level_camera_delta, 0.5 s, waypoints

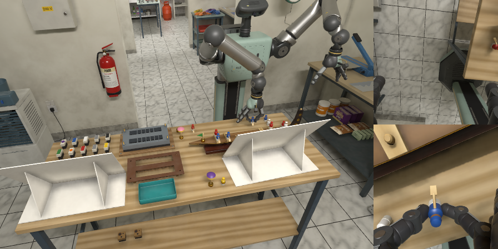R 354 778 1122, 0 100 0, -99 0 13, 11, tips 0 -16 144, 23 84 143, 0 13 147, -23 79 145. L 749 584 1201, 0 100 0, -98 0 -20, 126, tips 0 76 145, 23 -102 129, 0 -74 147, -23 -102 129. Base. Camera 850, -2 58 81, 100 3 0

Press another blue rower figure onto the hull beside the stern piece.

R520436471500489502489t500518492i500504497m500472485r500499500 L500500500500500500500t500500500i500499499r500499499 B500500500
